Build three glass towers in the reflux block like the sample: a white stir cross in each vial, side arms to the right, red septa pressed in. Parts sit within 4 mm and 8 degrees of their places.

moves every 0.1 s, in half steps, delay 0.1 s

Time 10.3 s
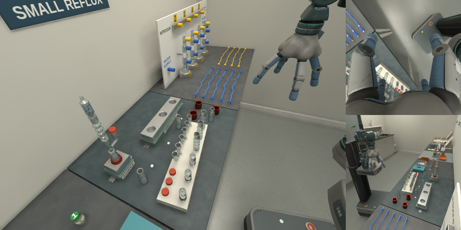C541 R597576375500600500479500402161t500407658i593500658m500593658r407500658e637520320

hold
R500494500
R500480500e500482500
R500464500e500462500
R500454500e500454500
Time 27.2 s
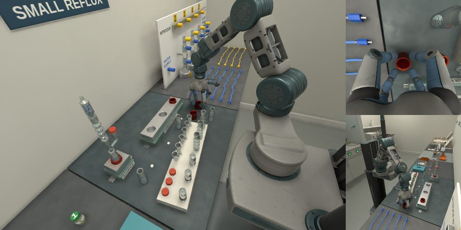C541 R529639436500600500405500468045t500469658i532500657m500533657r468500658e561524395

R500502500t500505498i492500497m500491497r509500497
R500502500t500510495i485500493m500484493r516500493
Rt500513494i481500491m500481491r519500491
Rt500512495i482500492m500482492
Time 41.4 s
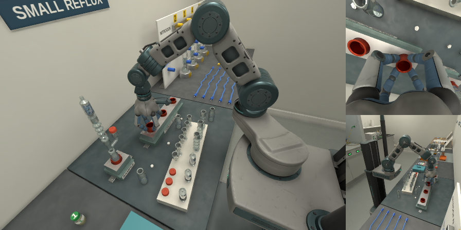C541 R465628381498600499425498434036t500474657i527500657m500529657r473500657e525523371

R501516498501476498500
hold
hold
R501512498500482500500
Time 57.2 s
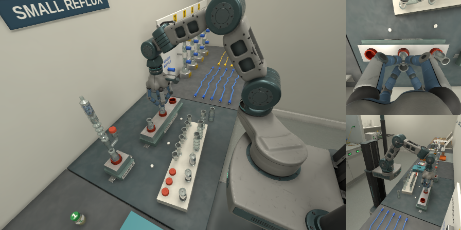C541 R478615408500600500405500468021t500481657i520500657m500520658r480500657e537520380

R500530500
R500522500
R500512500
hold
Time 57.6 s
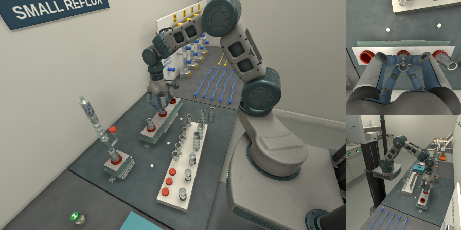C541 R478621408500600500405500468021t500481657i520500657m500520658r480500657e535522381

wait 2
Rt500505498i493500497m500491496r507500497
R500502500t500500501i501500500m500501500r499500500
Rt500498500i502500500m500502500r498500500
Rt500496500i504500500m500504500r496500500
Rt500489499i510500500m500510500r490500500
Rt500489500i511500500m500511500r490500500
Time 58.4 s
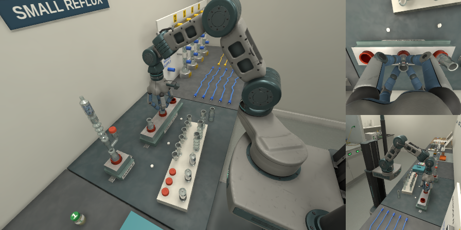C541 R478621408500600500405500468026t500478658i522500657m500522658r478500657e535522381

R500500500t500493500i507500500m500508500
Ri503500500r497500500
Rm500500499
hold
hold
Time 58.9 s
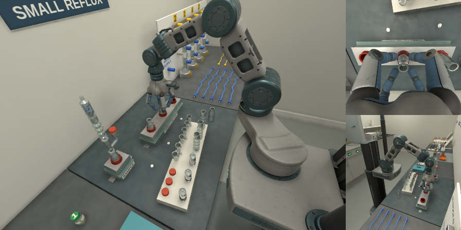C541 R478621408500600500405500468045t500468658i532500657m500532657r468500658e535522381

hold
R500494500
R500482500
R507462499
R519440496
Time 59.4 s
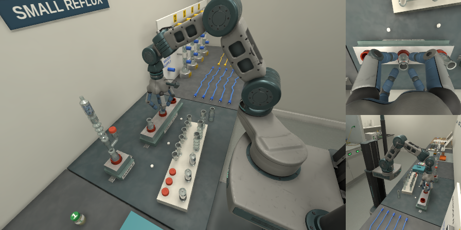C541 R478617408500600500405500468045t500468658i532500657m500531657r468500658e537521380

R548438491
R582454488
R608480489
R620506490
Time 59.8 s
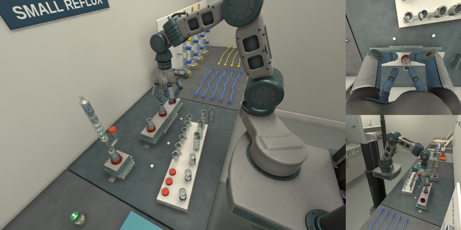C541 R491608406500600500405500468045t500468658i532500657m500532657r468500658e548515376

R623526494
R623534500
R619536507
R614536509500498500500
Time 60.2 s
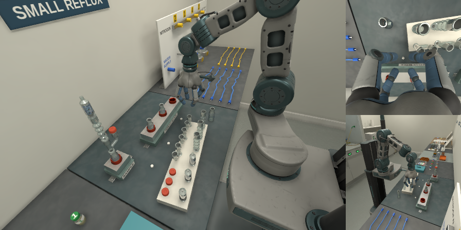C541 R521614405500600500405500468045t500468658i532500657m500532657r468500658e571510371

R602534508
R583528504
R562520503
R546512501
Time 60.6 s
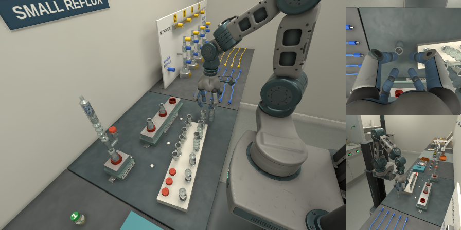C541 R538620406499600500406499467045t500468658i532500657m500532657r468500658e579510369

R530508500
R517504501
R506502501
R502502501
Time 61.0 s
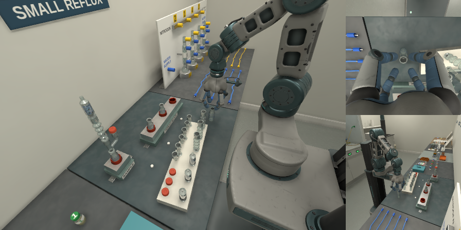C541 R544622407500600500406500467045t500468658i532500657m500532657r468500658e583510368

R500502500
hold
hold
R498516499t500506500i495500500m500496500r505500500
R498532499
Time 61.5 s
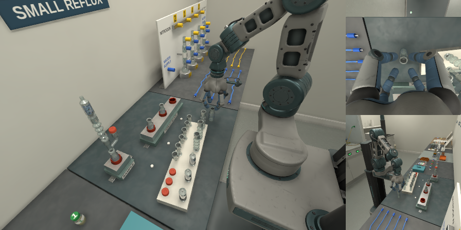C541 R544622407500600500406500467045t500468658i532500657m500532657r468500658e583510368

R500538500t500506500i495500500r505500500e483510523
R500534500t500506500i495500500m500496501r505500500e484512521
R501524498t500506500i495500500m500496501r505500500
R498514499500500500500t500506500i495500500m500496500r505500500
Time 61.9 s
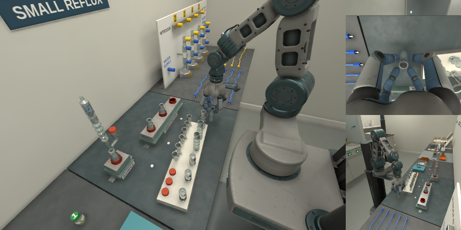C541 R544629407500600500405500467033t500475658i526500657m500527657r474500658e579511373

R500506500t500506500i495500500m500494500r505500500
Rt500506500i495500500m500494500r505500500
R500500500t500501500i495500500m500499500r505500500
Rt500504498i496500498m500495498r505500498
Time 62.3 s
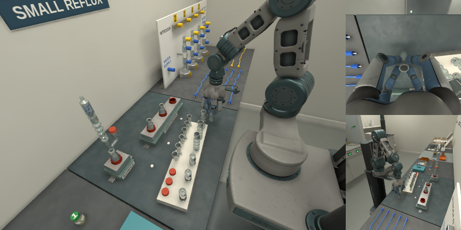C541 R543631407500600500405500467023t500482658i521500658m500523658r479500658e578512374

Rt500508495i490500494m500489494r510500494
Rt500511494i485500492m500483492r516500492
R495490502m500483492r515500492
R488480508m500484492
